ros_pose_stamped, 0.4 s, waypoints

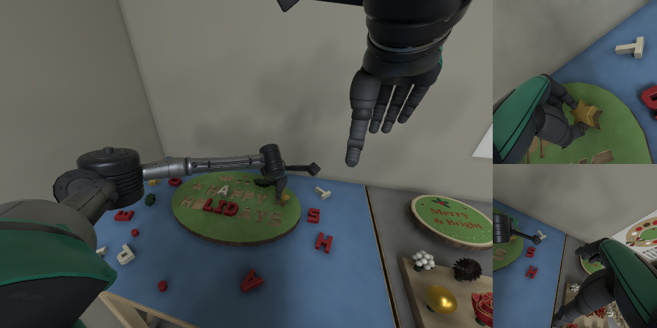R 426 67 381, 0 0 -100, 100 0 0, 96, tips 15 -12 123, 21 106 124, 4 106 125, -13 107 122, -28 104 102. L 603 265 54, 0 0 -100, -94 -33 0, 11, tips 15 -29 124, 15 -65 125, 7 -45 63, -10 -42 56, -22 -42 51. Base. Head 33 29. Camera 113 50 522, 69 48 -55, 55 -84 -4
right_pose: {position: {x: 0.4257, y: 0.0666, z: 0.3807}, orientation: {x: -0.707, y: -0.707, z: 0.002, w: 0.000}}
right_gripper: {position: 0.0960}
right_thumb: {thumb_x: 0.0149, thumb_y: -0.0120, thumb_z: 0.1231}
right_index: {index_x: 0.0211, index_y: 0.1056, index_z: 0.1242}
right_middle: {middle_x: 0.0039, middle_y: 0.1062, middle_z: 0.1253}
right_ring: {ring_x: -0.0126, ring_y: 0.1067, ring_z: 0.1216}
right_little: {little_x: -0.0282, little_y: 0.1043, little_z: 0.1022}
left_pose: {position: {x: 0.6032, y: 0.2652, z: 0.0539}, orientation: {x: -0.816, y: 0.578, z: 0.001, w: 0.002}}
left_gripper: {position: 0.0106}
left_thumb: {thumb_x: 0.0151, thumb_y: -0.0292, thumb_z: 0.1238}
left_index: {index_x: 0.0154, index_y: -0.0645, index_z: 0.1253}
left_middle: {middle_x: 0.0066, middle_y: -0.0450, middle_z: 0.0631}
left_ring: {ring_x: -0.0100, ring_y: -0.0420, ring_z: 0.0562}
left_little: {little_x: -0.0217, little_y: -0.0416, little_z: 0.0511}
base: {forward: 0.0000, left: 0.0000, turn_left: 0.000}
head: {pan: 0.580, tilt: 0.511}

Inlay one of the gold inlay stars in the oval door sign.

right_pose: {position: {x: 0.4254, y: 0.0669, z: 0.3807}, orientation: {x: -0.707, y: -0.707, z: 0.002, w: 0.000}}
left_pose: {position: {x: 0.6019, y: 0.2642, z: 0.0469}, orientation: {x: -0.821, y: 0.571, z: 0.003, w: 0.008}}
left_gripper: {position: 0.0000}
left_thumb: {thumb_x: 0.0163, thumb_y: -0.0443, thumb_z: 0.1193}
left_index: {index_x: 0.0179, index_y: -0.0479, index_z: 0.1202}
left_middle: {middle_x: 0.0065, middle_y: -0.0446, middle_z: 0.0631}
left_ring: {ring_x: -0.0105, ring_y: -0.0415, ring_z: 0.0567}
left_little: {little_x: -0.0214, little_y: -0.0416, little_z: 0.0511}
base: {forward: 0.0001, left: 0.0000, turn_left: 0.000}
